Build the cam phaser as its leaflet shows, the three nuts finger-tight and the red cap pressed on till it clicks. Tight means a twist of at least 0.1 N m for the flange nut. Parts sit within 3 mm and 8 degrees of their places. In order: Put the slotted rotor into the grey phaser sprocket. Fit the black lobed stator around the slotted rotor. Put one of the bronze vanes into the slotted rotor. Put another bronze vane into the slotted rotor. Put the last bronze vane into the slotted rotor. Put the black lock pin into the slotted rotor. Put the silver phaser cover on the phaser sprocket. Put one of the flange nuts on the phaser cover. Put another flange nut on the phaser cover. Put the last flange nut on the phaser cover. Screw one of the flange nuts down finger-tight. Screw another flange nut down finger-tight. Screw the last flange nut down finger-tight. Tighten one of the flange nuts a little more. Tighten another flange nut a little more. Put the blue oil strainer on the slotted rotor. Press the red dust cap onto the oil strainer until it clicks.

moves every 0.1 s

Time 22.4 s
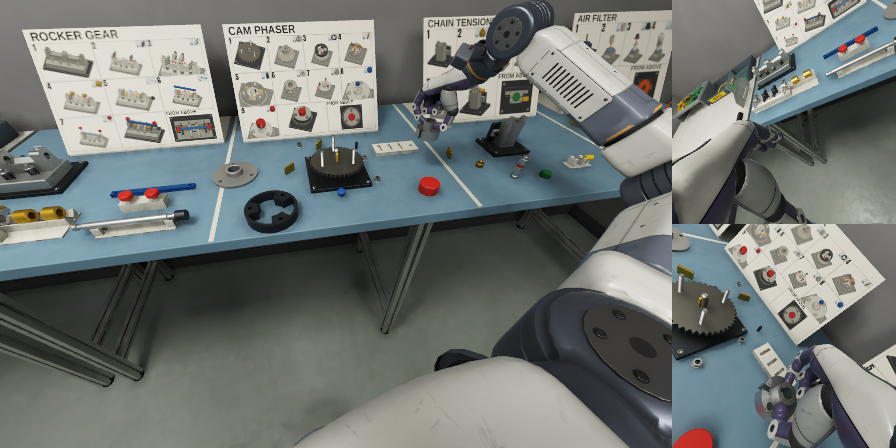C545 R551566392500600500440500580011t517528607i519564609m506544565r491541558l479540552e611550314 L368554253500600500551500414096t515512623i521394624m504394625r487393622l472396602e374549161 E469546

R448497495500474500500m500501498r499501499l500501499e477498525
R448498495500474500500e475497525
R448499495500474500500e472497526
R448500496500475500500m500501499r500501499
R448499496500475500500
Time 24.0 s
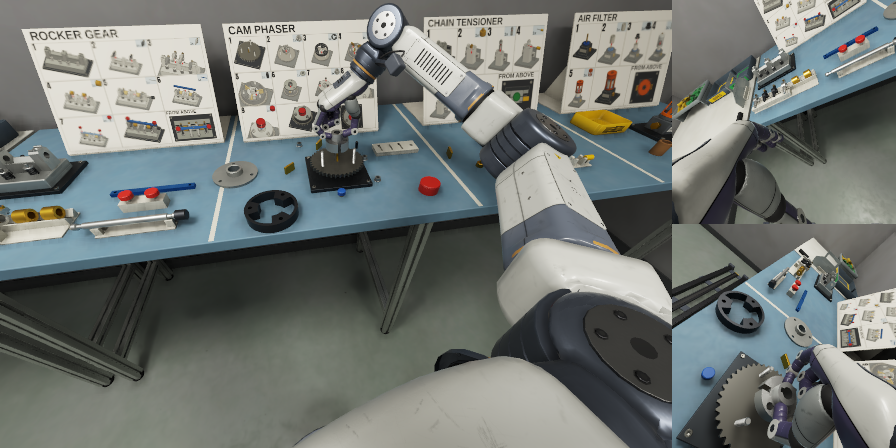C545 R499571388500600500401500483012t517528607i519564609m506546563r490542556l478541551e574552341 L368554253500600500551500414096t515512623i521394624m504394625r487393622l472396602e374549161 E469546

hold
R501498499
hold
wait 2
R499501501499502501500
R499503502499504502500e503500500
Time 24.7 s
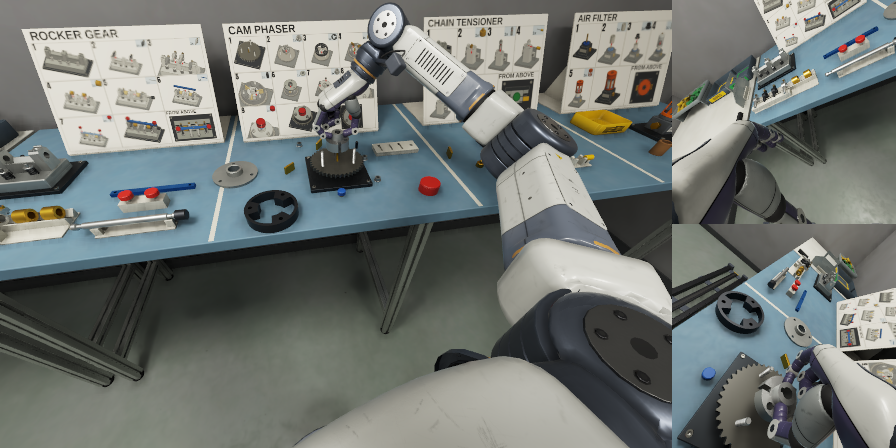C545 R499571388500600500401500484012t517528607i519564609m506546563r490542556l478541551e575552340 L368554253500600500551500414096t515512623i521394624m504394625r487393622l472396602e374549161 E469546

R499504501499503501500t502513494i501487493r500501499
R500503500
R500503499
R500503500
R500503500
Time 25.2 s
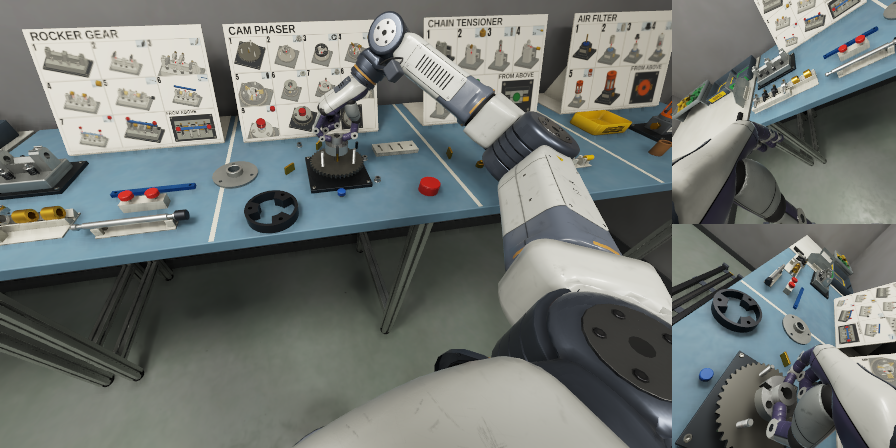C545 R499574388499600499401499487012t519528607i518564608m506546563r490543556l478541551e576553340 L368554253500600500551500414096t515512623i521394624m504394625r487393622l472396602e374549161 E469546

R500503500
R500504499
R500505499
hold
hold
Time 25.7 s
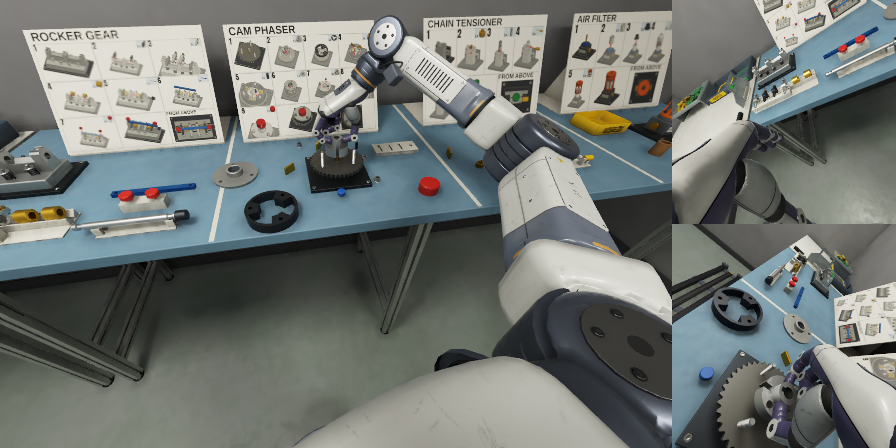C545 R499575388499600500401499487012t518528607i517564608m506546563r490543556l478541551e576554340 L368554253500600500551500414096t515512623i521394624m504394625r487393622l472396602e374549161 E469546

R500501500
R500497500
R500493500
R500490500
R500491499
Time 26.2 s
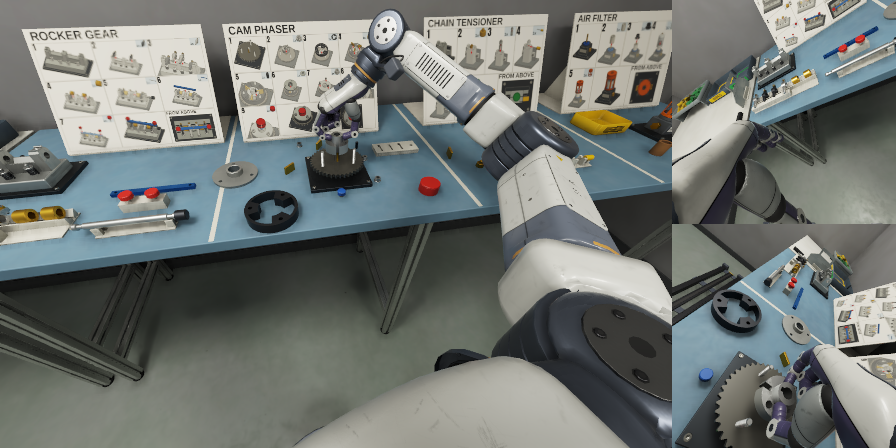C545 R499573388499600499401499487012t519528607i517564608m506546563r490543556l478541551e575553340 L368554253500600500551500414096t515512623i521394624m504394625r487393622l472396602e374549161 E469546

R499493499
hold
R500497500
hold
hold
R500499500501494500500
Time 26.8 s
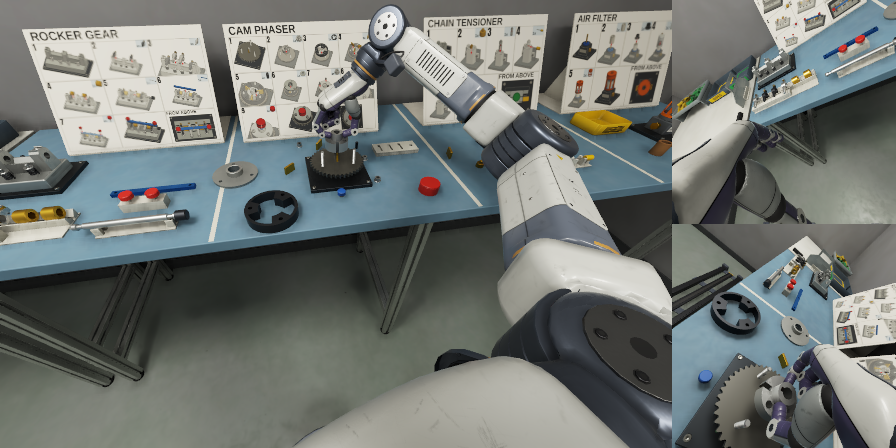C545 R499571388499600499401499486012t519528607i517564608m506546563r490543556l478541551e575552340 L368554253500600500551500414096t515512623i521394624m504394625r487393622l472396602e374549161 E469546

R500500500502490499500
R499501500501492499500
R500501500
R501502499
R501503499
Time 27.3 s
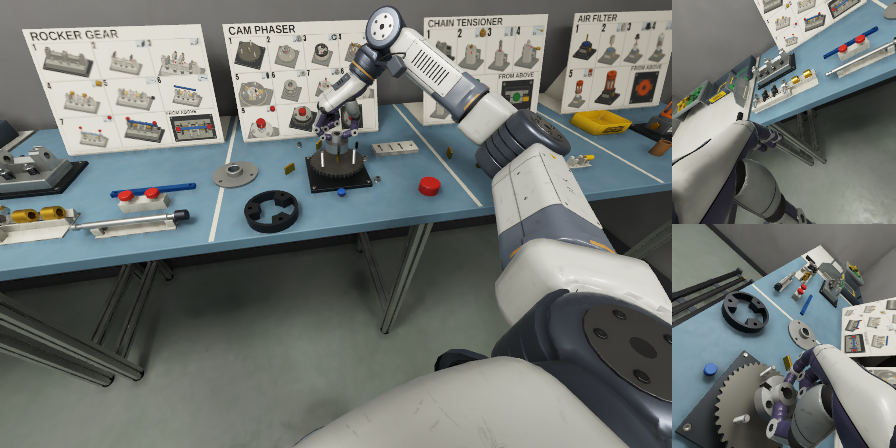C545 R499573388500600501403500477012t519528607i517564608m506546563r490543556l478541551e573552341 L368554253500600500551500414096t515512623i521394624m504394625r487393622l472396602e374549161 E469546

R500503500
R500503500t500513494
R500503500
R500503500
R500504500
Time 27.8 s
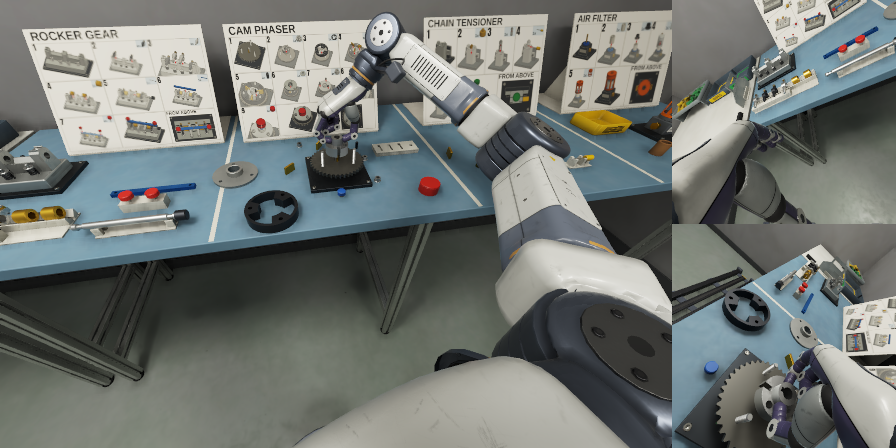C545 R499575388500600501403500477012t518528607i517564608m506546563r490543556l478541551e573553341 L368554253500600500551500414096t515512623i521394624m504394625r487393622l472396602e374549161 E469546

R500504499e503499499
R500502499
hold
hold
R500503500
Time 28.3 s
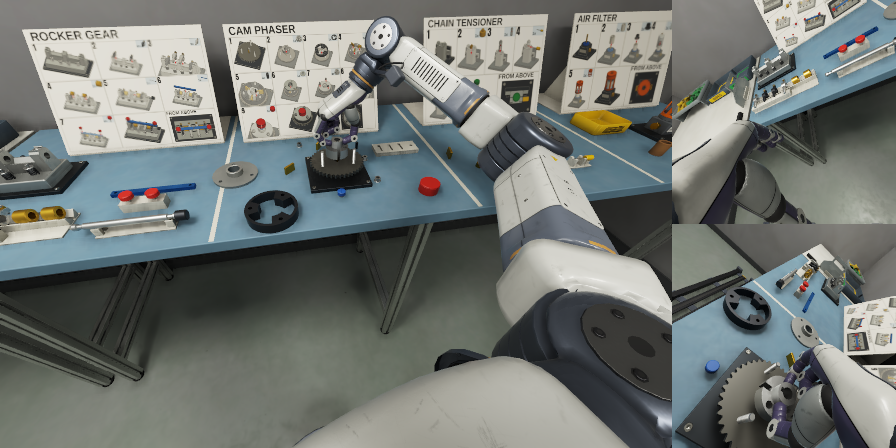C545 R499576388500600501403500477012t518528607i517564608m506546563r490543556l478541551e574553341 L368554253500600500551500414096t515512623i521394624m504394625r487393622l472396602e374549161 E469546

R500506500
R500507500
R500505500
R500504500
R500503499t499513494
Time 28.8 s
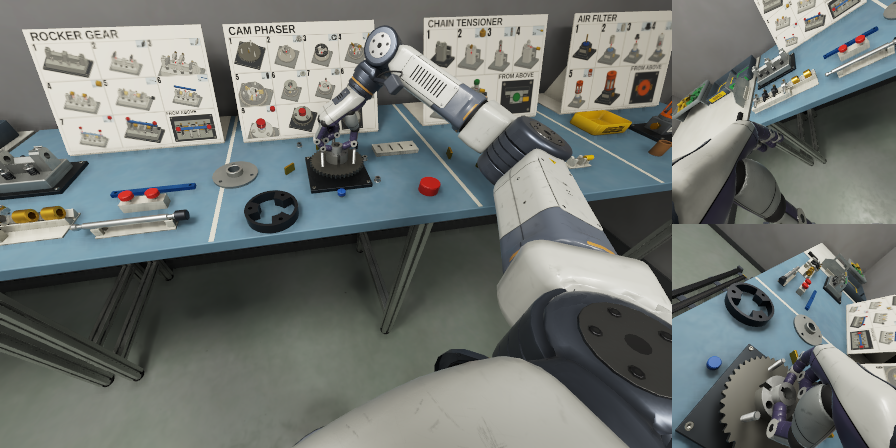C545 R499580388500600501403500477012t518528607i517564608m506546563r490543556l478541551e574555340 L368554253500600500551500414096t515512623i521394624m504394625r487393622l472396602e374549161 E469546

R500502499
R500500500
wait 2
R500500500t500507497i501493497
Rt501500500i500499500
Rt500498500i500502500
Rt500495501i500504500
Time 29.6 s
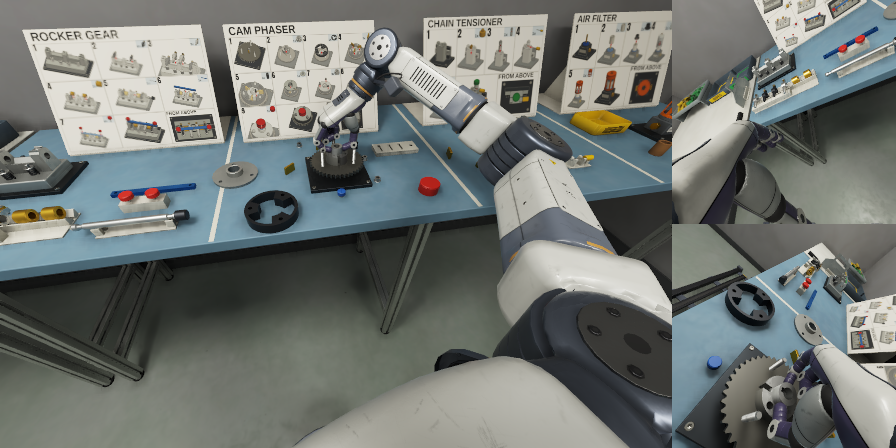C545 R499580388500600501403500477013t518527607i517565609m506546563r490543556l478541551e575555340 L368554253500600500551500414096t515512623i521394624m504394625r487393622l472396602e374549161 E469546

Rt499492499i499509499m500499503r500499502l500499502
Rt499493499m500498507r500497503l500499504
Rt499498499i499504499m500498507r500498506l500499503
Rm500499507r500499504l501499505
R500495500m500500505l501499504
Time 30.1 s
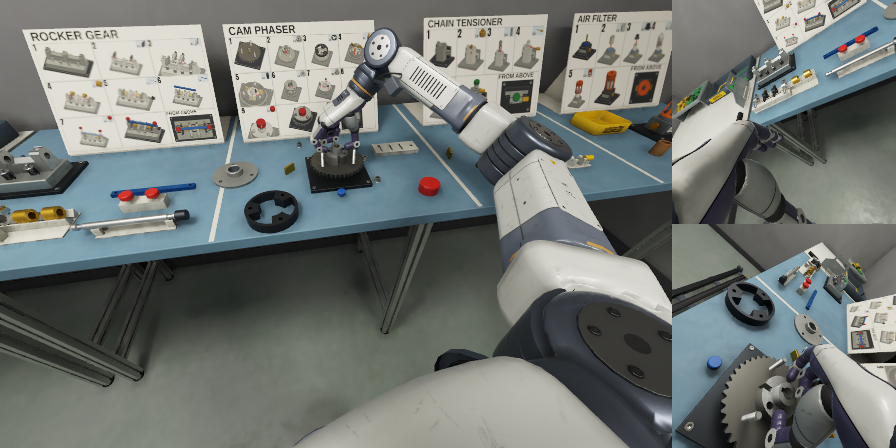C545 R499580388500600501403500477023t516520607i516573608m506543570r490541561l478540555e575555340 L368554253500600500551500414096t515512623i521394624m504394625r487393622l472396602e374549161 E469546

R500486500r500500502l501499504
R500478500m500500502r500500502l500500502
R500474500m500500501r500500502
R500479500r500500502l500500501
R500489500r500500502
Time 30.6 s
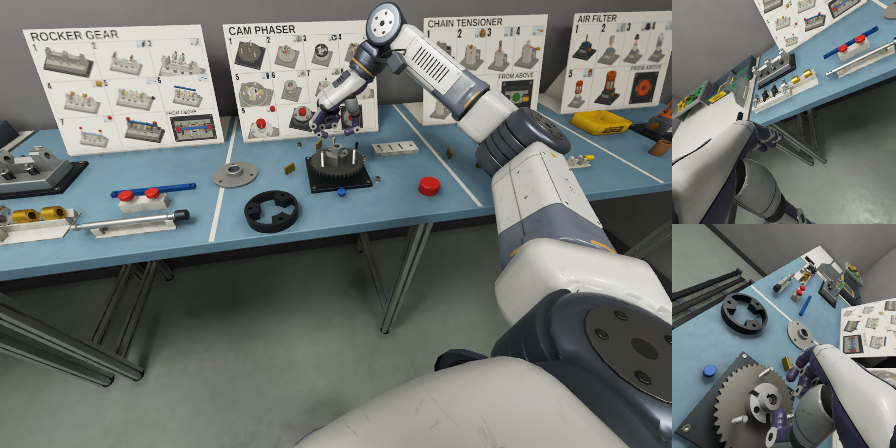C545 R499570388500600501403500477022t516521607i517573608m506543574r490541564l478539559e572551341 L368554253500600500551500414096t515512623i521394624m504394625r487393622l472396602e374549161 E469546

Rr500500502 L500500500
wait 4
R500501500
hold
hold
hold
Rt500499501i500502501m500500501
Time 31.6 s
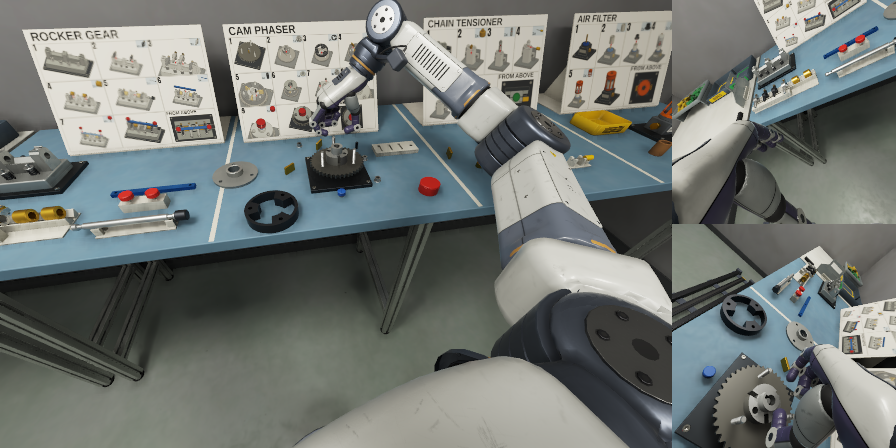C545 R499570388500600501403500477022t516521607i517573608m506543574r490541566l479539560e572551341 L368554253500600500551500414096t515512623i521394624m504394625r487393622l472396602e374549161 E469546

Rt501490510i500512505m499504513r500500503l500500501
Rt501472514i501536507m498527535r498509529l501500515
Rt500456507i503547501m498565538r496543548l497521540
Rt496454492i505542494m499579521r495576539l492562539
Rt495468487i504523492m500558502r497575514l490583509
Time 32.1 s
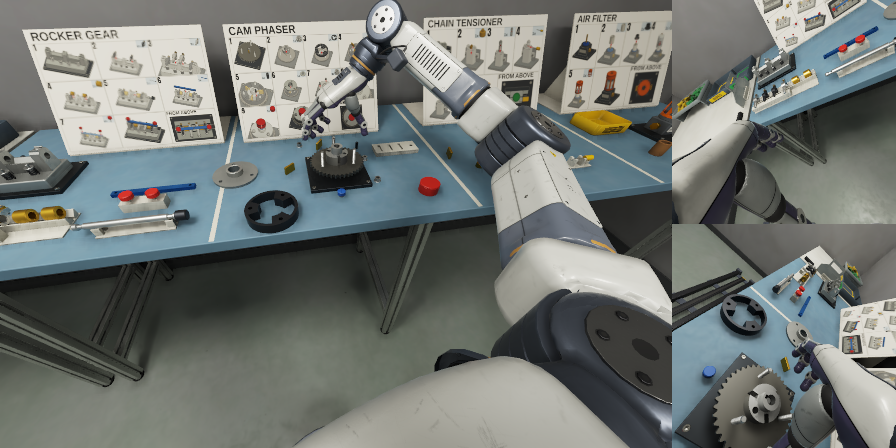C545 R499570388500600501403500477096t515474615i520624610m504612615r486594616l473576606e572551341 L368554253500600500551500414096t515512623i521394624m504394625r487393622l472396602e374549161 E469546

Rt498485489i502510495m500527494r501551492l493562489
Rt501494494m500511495r502522491l499528483
Rt502498497r502510494l501508492
R497497497t501504504i500495505m500497504r501497503l502500500
R492491490m500495505r500495504
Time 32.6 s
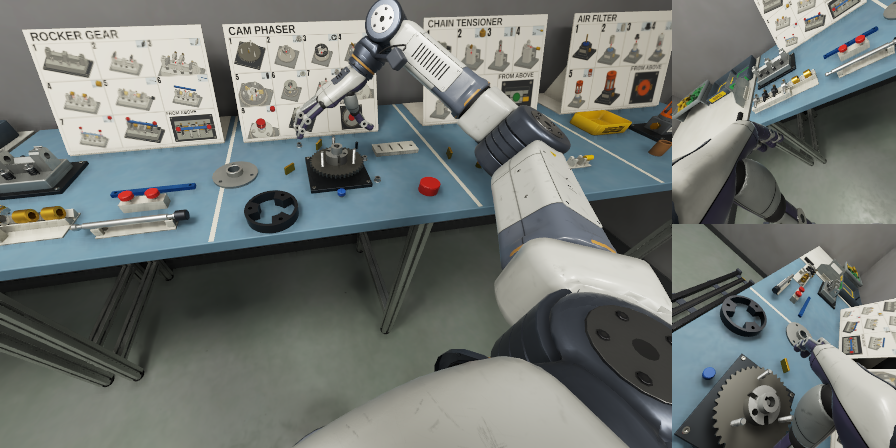C545 R498569387500600501403500477096t515466609i521628609m504628611r488627608l471621588e572551341 L368554253500600500551500414096t515512623i521394624m504394625r487393622l472396602e374549161 E469546

R485489481500502500500i500494505m500494505l501498502e504495498
R477492471500505501500t500503502i500497502m500498501l500499501e506498498
R472497464500506501500t500504502i500496502m500498500e508500497
R470500461500507501500t500501501i500499501m500499500
R469500461500507501500t500501501i500497502m500499501
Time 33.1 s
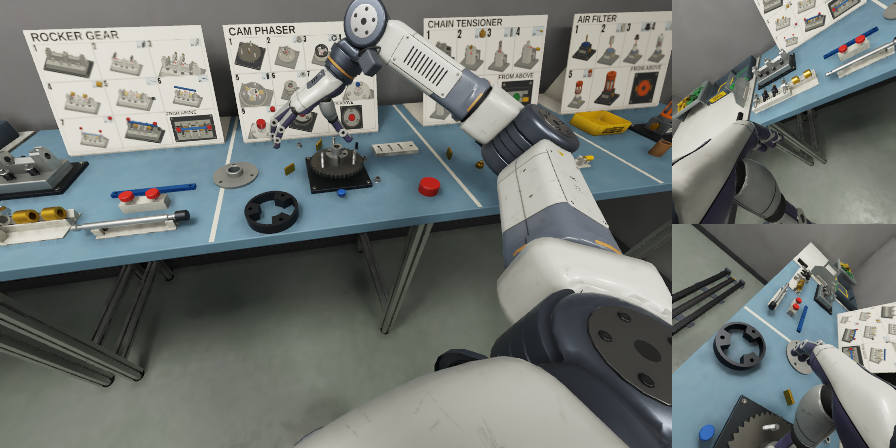C545 R485567371499600501401499486096t515470613i521622613m504623614r487624610l471620589e574550341 L368554253500600500551500414096t515512623i521394624m504394625r487393622l472396602e374549161 E469546

R470501461499506501500t500505503i500496502m500498501
R469500460499506501500t500500499i501500500m500501500
R469501461499507501500t500499499i500502498l501500501
R472506465500507501500i500503498e490496503
R477516471500507501500t500499500
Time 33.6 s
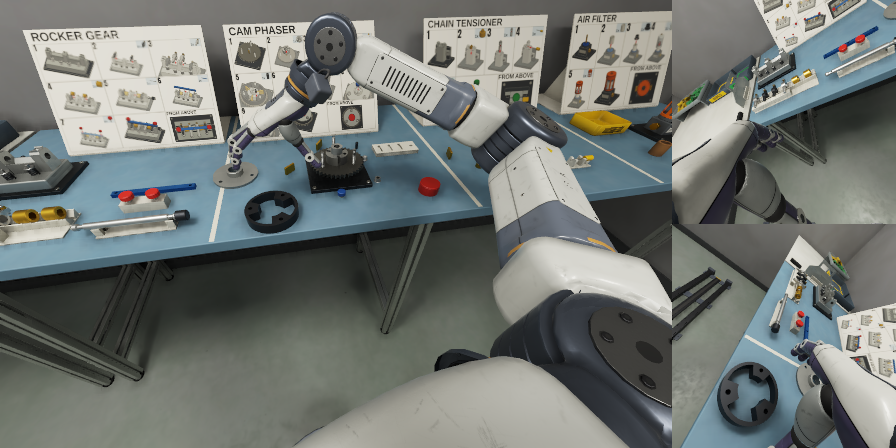C545 R470568351498600501400498499096t515471612i521622613m504624614r487624610l471619590e570550342 L368554253500600500551500414096t515512623i521394624m504394625r487393622l472396602e374549161 E469546

R485523480500506501500
R493527490499506501500
R498525496499506501500l500501499
R500519499500504500500
R500512500500502500500
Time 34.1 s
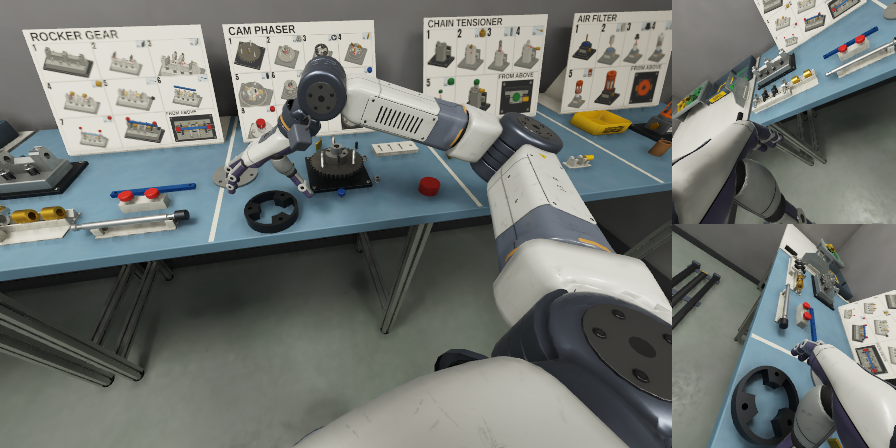C545 R467580347498600501400498508096t515470613i521622613m504624614r487624610l471620589e571554342 L368554253500600500551500414096t515512623i521394624m504394625r487393622l472396602e374549161 E469546

hold
R500502500
hold
R500500500
R500505500
R500514500
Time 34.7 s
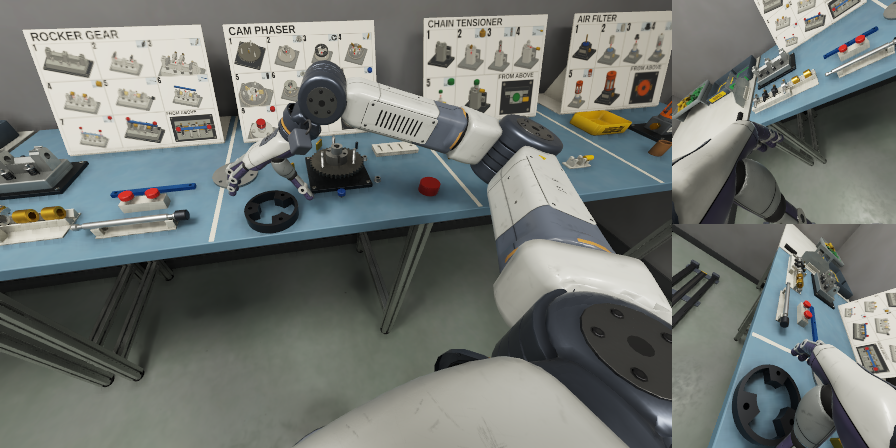C545 R467581347497600500400497508096t515470613i521622613m504624614r487624610l471620589e571554342 L368554253500600500551500414096t515512623i521394624m504394625r487393622l472396602e374549161 E469546

R500520500
R500521500
R500519500
R500515500
R500509500e503501499
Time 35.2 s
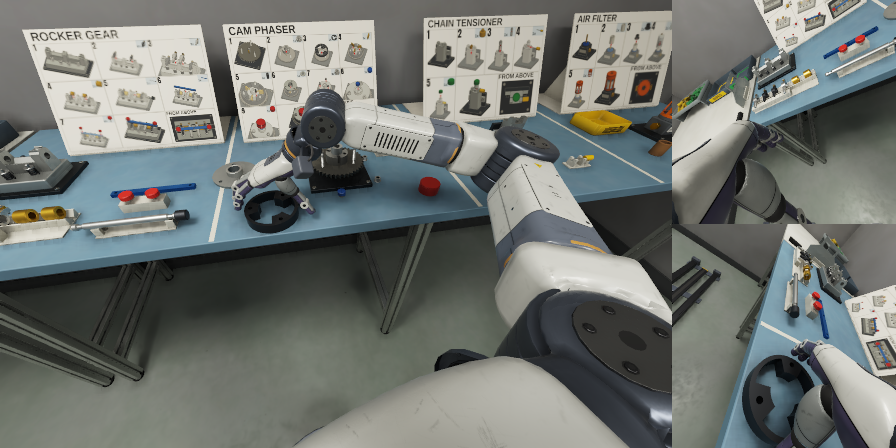C545 R467591347497600500400497508096t515470613i521622613m504624614r487624610l471620589e572559341 L368554253500600500551500414096t515512623i521394624m504394625r487393622l472396602e374549161 E469546

Re501497500
hold
hold
hold
hold
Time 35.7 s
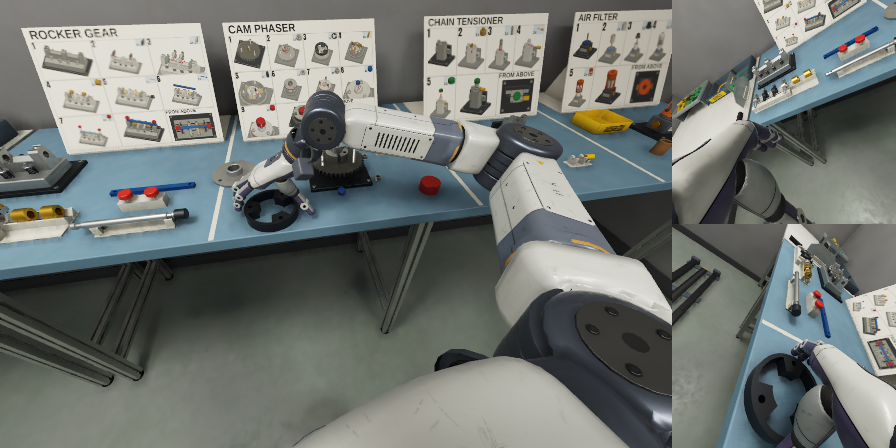C545 R467591347497600500400497508096t515470613i521622613m504624614r487624610l471620589e573557341 L368553253500600500551500414096t515512623i521394624m504394625r487393622l472396602e374549162 E469546

Rt500505503i500496503m500494504r500496503l501495504
hold
Ri500496503m500494504r500496503l501496504
Ri500496503m500495503r500496503l500498502
Ri500496503m500495504r500496503l500497503
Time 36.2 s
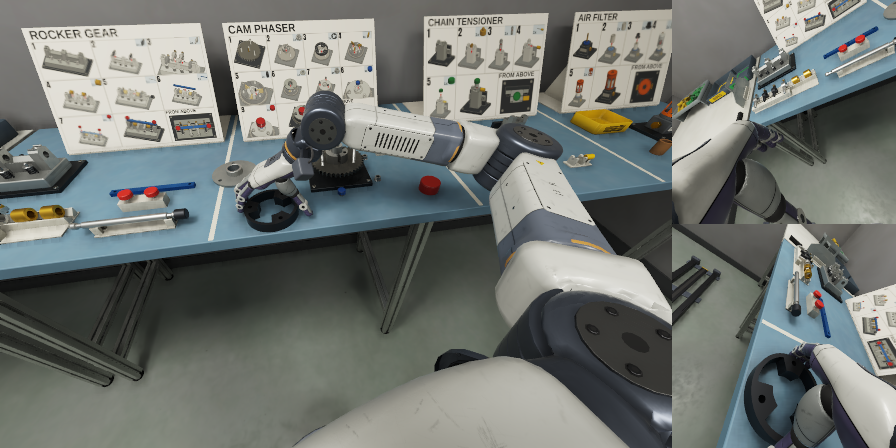C545 R467591347497600500400497508096t515476616i521618617m504617619r487618614l472615594e573557341 L368553253500600500551500414096t515512623i521394624m504394625r487393622l472396602e374549162 E469546

Rt500501501i500496503m500498502r500496503l500496504
Rt500503501i500501499m500501499r500496503l500496504
Rt500504502m500501498r500496503l500495503
R501501500t500504503r500495503l500493505
Rt500503502r500495503l500496503
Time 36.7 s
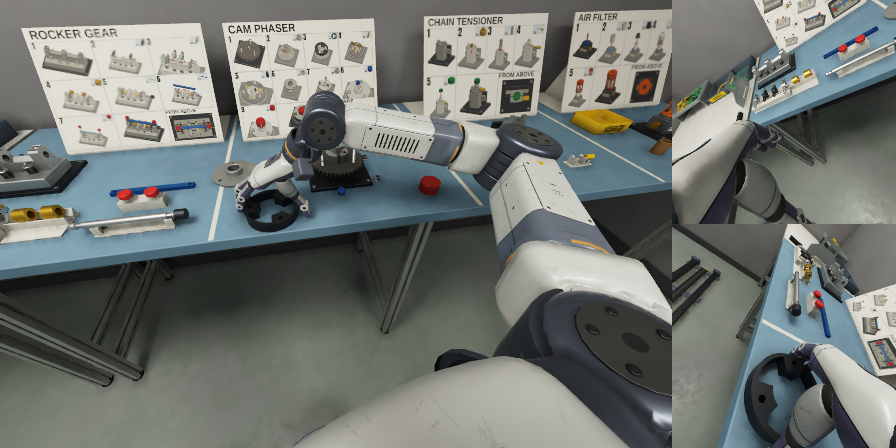C545 R467591347497600500400497508096t515480619i521618616m504617619r487613619l472607600e573557341 L368553253500600500551500414096t515512623i521394624m504394625r487393622l472396602e374549162 E469546

Rt500503502r500499500l500496503
Rt500505503i500501500l500495503
Rt500505503
Rt501506503
Rt500508503r501500500
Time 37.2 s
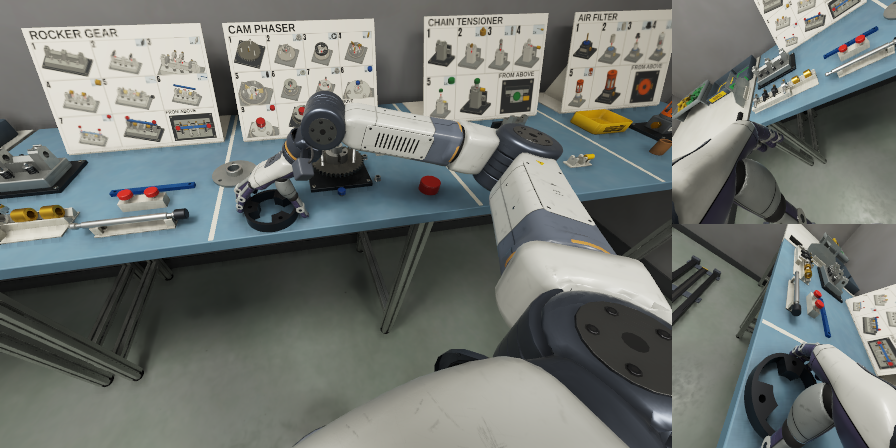C545 R467591347498600500400498508096t515485622i521619616m504617619r487613618l472602604e573557341 L368553253500600500551500414096t515512623i521394624m504394625r487393622l472396602e374549162 E469546

hold
Rt500507502
Rl500503498
Rt500504501
Rl500503498
Rt500499500i500498501l500506496
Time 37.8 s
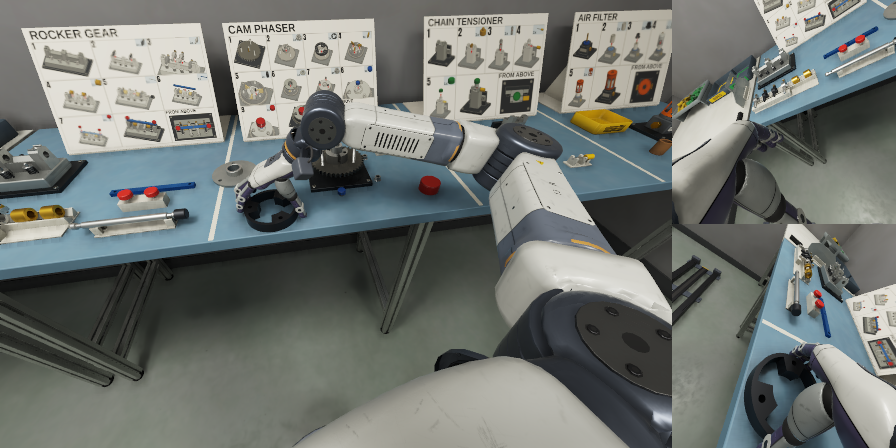C545 R467591347498600500400498508096t515489623i521619616m504617619r488614618l472604602e573557341 L368553253500600500551500414096t515512623i521394624m504394625r487393622l472396602e374549162 E469546

Rt501514503i500491504m500496501r500498501
Rt501530504i500484506m500492502r500496501
Rt502542502i500480506m500489502r500494502
Rt501539501m500489502r500494502l500499501
Ri499483505
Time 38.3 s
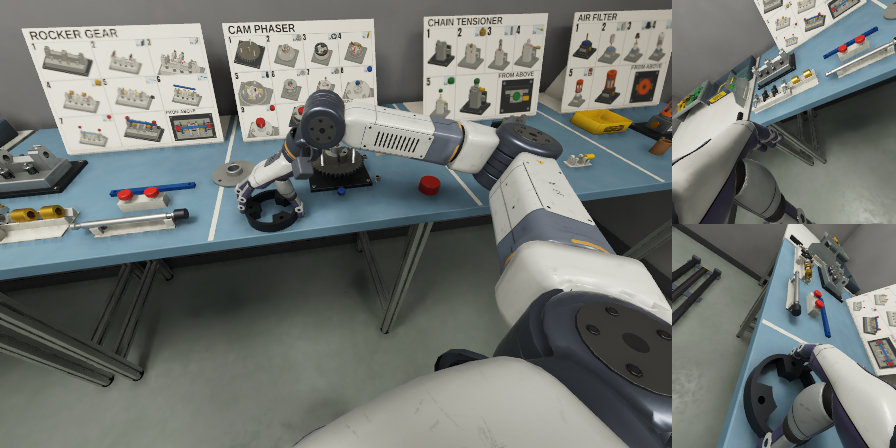C545 R467591347498600500400498508096t515494624i521614618m504615619r487611619l472609599e572557341 L368553253500600500551500414096t515512623i521394624m504394625r487393622l472396602e374549162 E469546

R499500500
R499492500l500501499
R499481501
R499464501500496501500
R500450500501492501500r501494502l500499501
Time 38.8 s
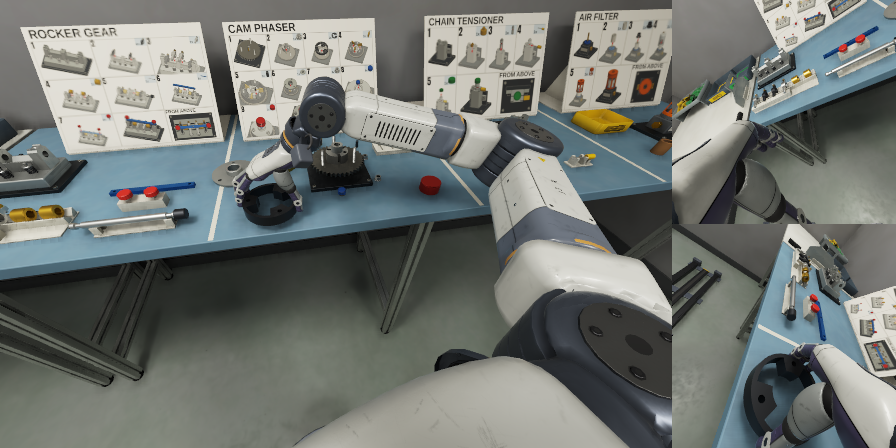C545 R467584347498600500400498506096t516495624i521615618m504615619r487611619l472610598e572555341 L368553253500600500551500414096t515512623i521394624m504394625r487393622l472396602e374549161 E469546

R505446504501489501500
R511451512500488501500
R522467525500489500500t498536501l500501499
R531482536500489500500e509496497
R536494541500489500500e512501496
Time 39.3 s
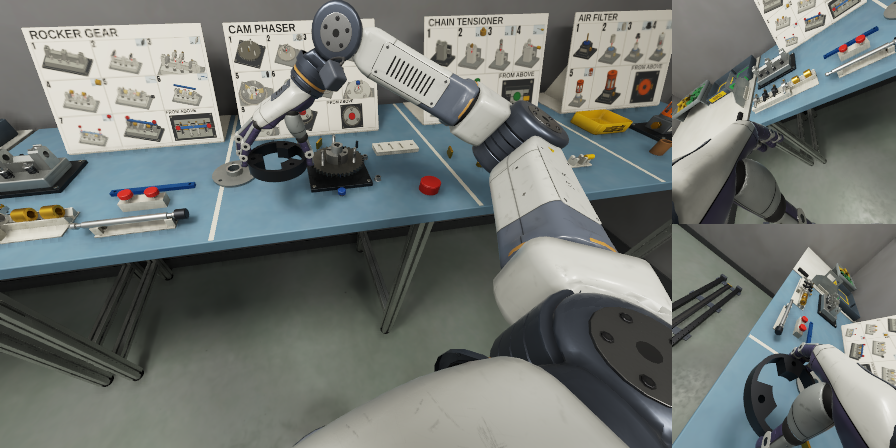C545 R473565354497600500401497488096t516495624i521615618m504615619r487611619l472608600e572549342 L368553253500600500551500414096t515512623i521394624m504394625r487393622l472396602e374549161 E469546

R537497542500488500500e508501497
R536499540500489500500e503501499
R535498540500489500500e497498501
R533499538501489500500e493496503
R530500534501489499500 Le499502501
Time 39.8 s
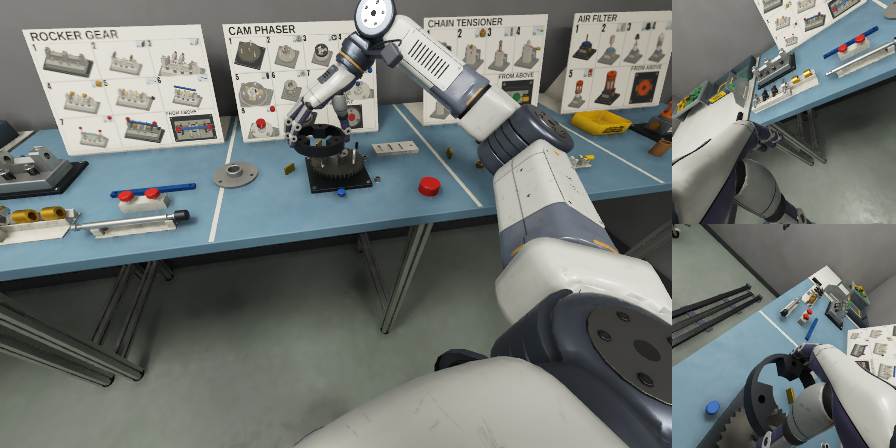C545 R494566378497600499406497466096t515495624i521615618m504615619r487611619l472607600e573551341 L368554253500600500551500414096t515512623i521394624m504394625r487393622l472396602e374549161 E469546

R524504527501489499500
R517509520500489500500t498536500m501489502r502495502
R509511511500491500500
R504510504501494499500
R501505500t498536501r501496501
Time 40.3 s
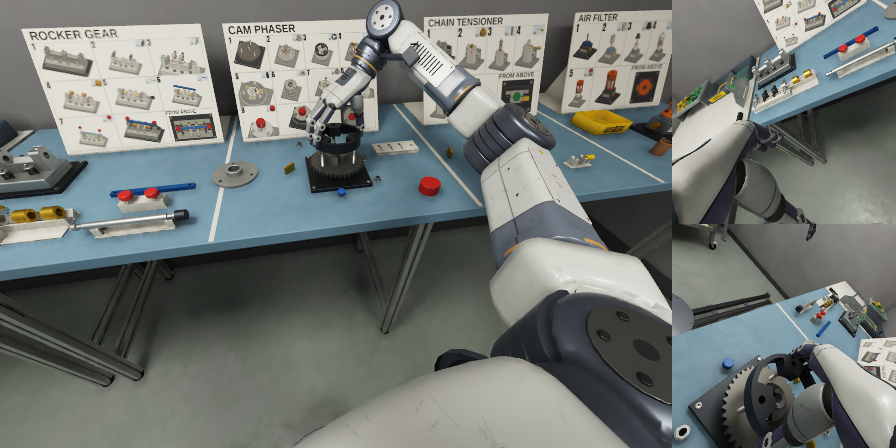C545 R502571387497600498413497451096t514495624i521614618m504615619r488612619l472607600e567551343 L368554253500600500551500414096t515512623i521394624m504394625r487393622l472396602e374549161 E469546

hold
hold
hold
Rt501536501i498483505r501494502
hold
R500497499
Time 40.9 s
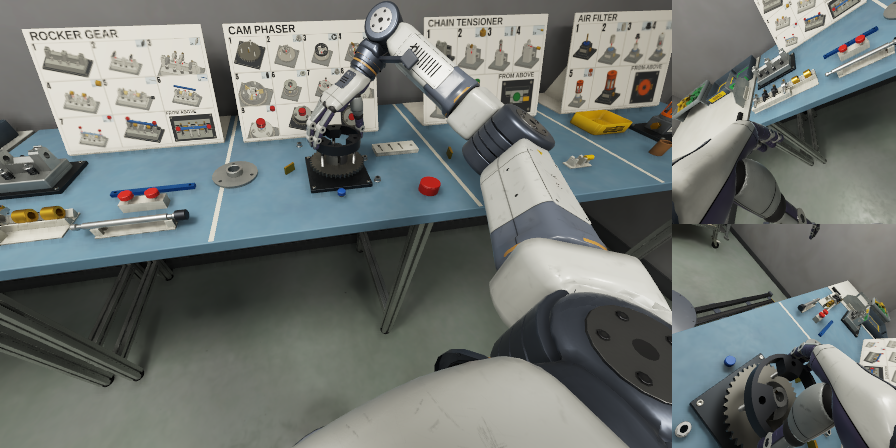C545 R502571387498600499413498450096t514495624i521614618m504615619r488612619l472608600e567551343 L368554253500600500551500414096t515512623i521394624m504394625r487393622l472396602e374549161 E469546

hold
hold
R500498499499500500500
R501498498
R500499498
R500500499
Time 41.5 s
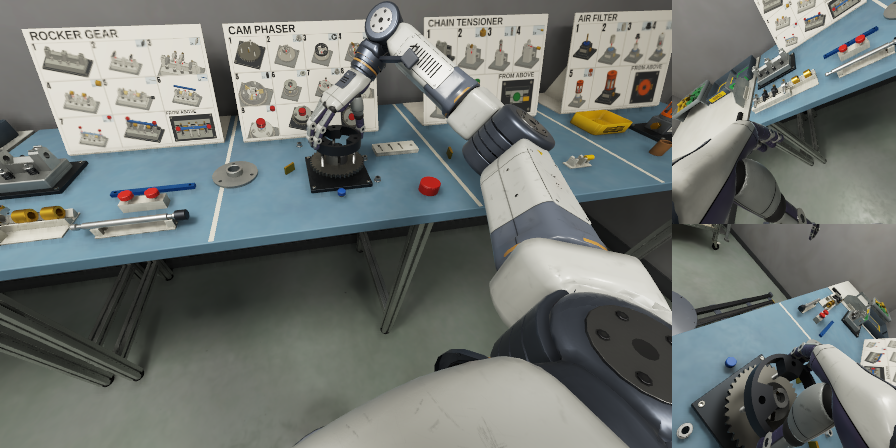C545 R502571387498600498413497450096t514495624i521614618m504615619r488612619l472608600e567551343 L368554253500600500551500414096t515512623i521394624m504394625r487393622l472396602e374549161 E469546

R500502500
R500502500
R500502499
R500502499
hold
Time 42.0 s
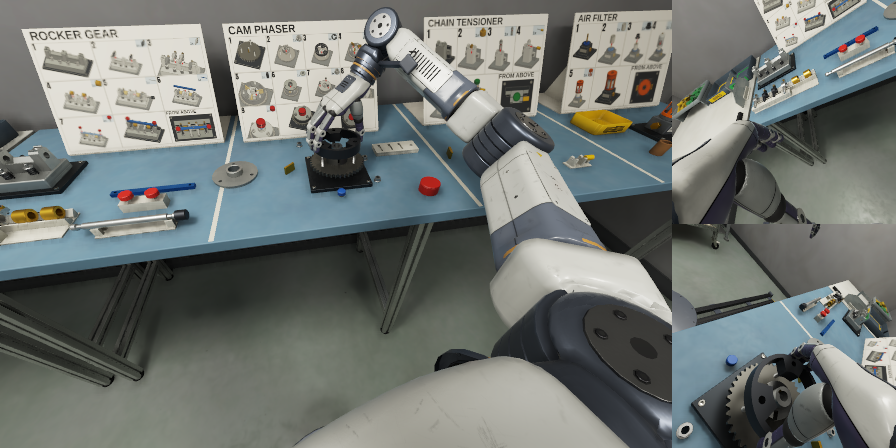C545 R502574387498600498413497450096t514495624i521614618m504615619r488612619l472608600e568552343 L368554253500600500551500414096t515512623i521394624m504394625r487393622l472396602e374549161 E469546

hold
hold
R501500499t501536501r501495501l500501499
R501503499
R500505499
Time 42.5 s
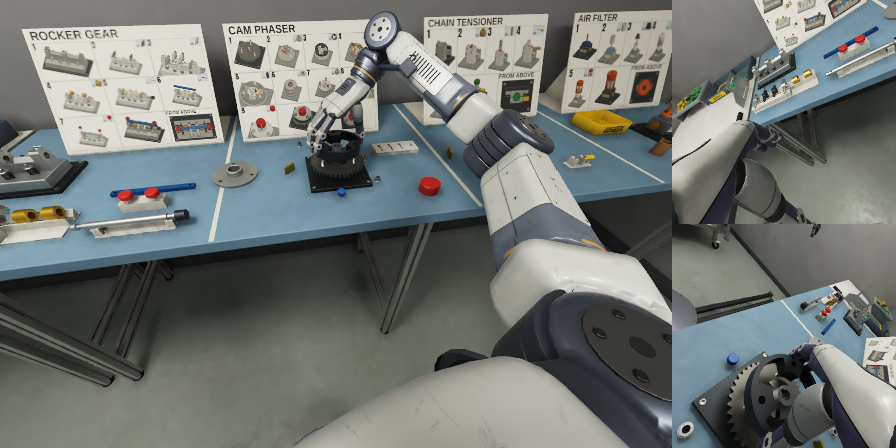C545 R502575387498600498413497450096t514495624i521614618m504615619r487612619l472607601e568553342 L368554253500600500551500414096t515512623i521394624m504394625r487393622l472396602e374549161 E469546

R500506499m501488503r502494502
R500506499e503501499
R500507499e503501499
R500509499e502501500
R501512500
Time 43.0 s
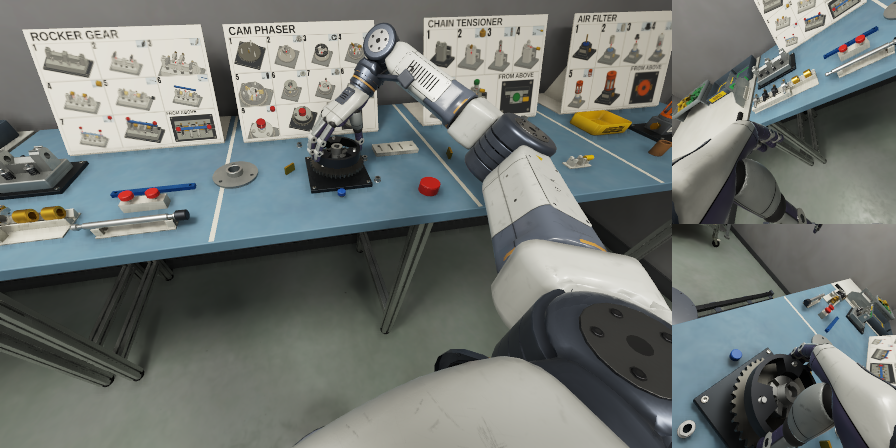C545 R502580387498600498413498450096t514494624i521614618m504615620r488612619l473606601e569554342 L368554253500600500551500414096t515512623i521394624m504394625r487393622l472396602e374549161 E469546

R500507499
R500503499
hold
R500499499
hold
hold
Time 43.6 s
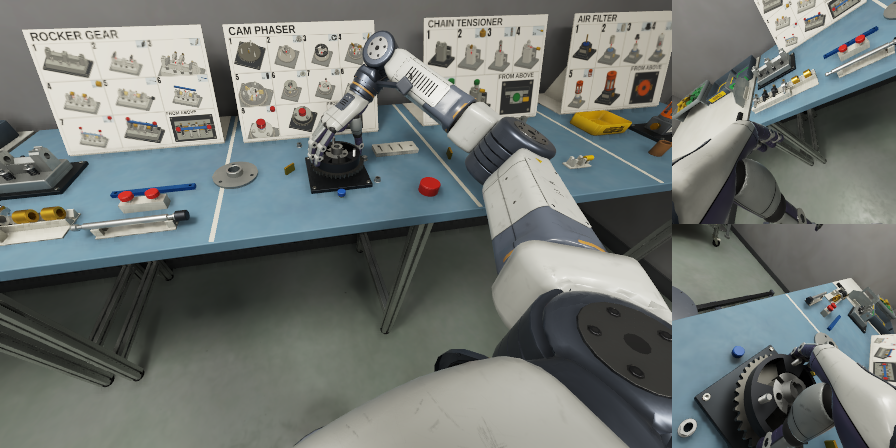C545 R502582387498600498413498450096t514494624i521614618m504615620r488612619l473606601e570556342 L368554253500600500551500414096t515512623i521394624m504394625r487393622l472396602e374549161 E469546

R500500499t501518502i499492503m500494501r501497501l500502499
Rt501500500i500500501m500500501r500499500l500500501
Rt500498499i500502498m500502498r500502499l500502499
Rt500496498i500504497m500504497r500505497l500504497
Rt500496498i500504496m500505496
